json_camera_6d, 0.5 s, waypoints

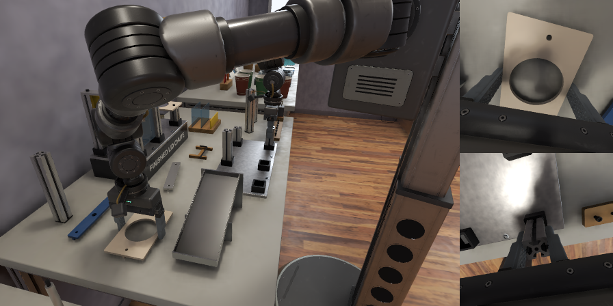R 158 -78 1050, -1 88 47, 24 -45 86, 30. L -222 192 672, 0 88 48, -97 -11 20, 99. Base. Camera 1301, 1 -88 -47
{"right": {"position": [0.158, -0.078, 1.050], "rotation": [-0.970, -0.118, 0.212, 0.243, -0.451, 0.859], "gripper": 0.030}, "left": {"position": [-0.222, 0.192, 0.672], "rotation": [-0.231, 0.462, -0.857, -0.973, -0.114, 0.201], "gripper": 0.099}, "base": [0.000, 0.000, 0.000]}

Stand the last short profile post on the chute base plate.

{"right": {"position": [0.157, -0.063, 1.057], "rotation": [-0.970, -0.122, 0.210, 0.243, -0.456, 0.856], "gripper": 0.000}, "left": {"position": [-0.222, 0.191, 0.671], "rotation": [-0.231, 0.456, -0.859, -0.973, -0.111, 0.202], "gripper": 0.089}, "base": [0.000, 0.000, 0.000]}
